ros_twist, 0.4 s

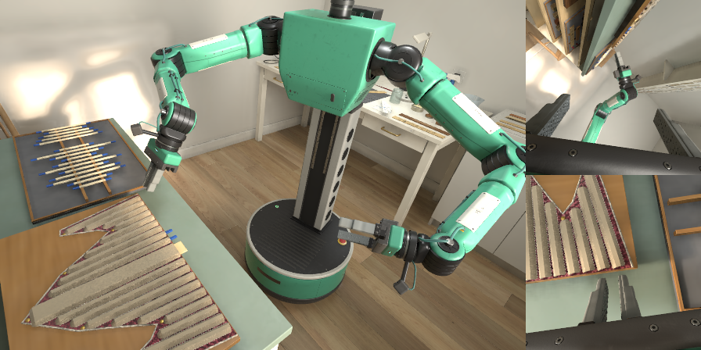R 728 -174 87, 50 -12 -86, -23 -97 0, 15. L 566 337 127, 26 -96 -8, 57 8 82, 110. Base. Camera 1116 455 628, -69 -45 -57, -59 80 8

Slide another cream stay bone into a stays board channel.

right_twist: {linear: {x: -0.059, y: -0.232, z: -0.003}, angular: {x: 0.01, y: 0.01, z: -0.02}}
right_gripper: {position: 0.015}
left_twist: {linear: {x: 0.000, y: 0.000, z: 0.000}, angular: {x: 0.00, y: 0.00, z: 0.00}}
left_gripper: {position: 0.110}
cmd_vel: {linear: {x: 0.000, y: 0.000}, angular: {z: 0.000}}
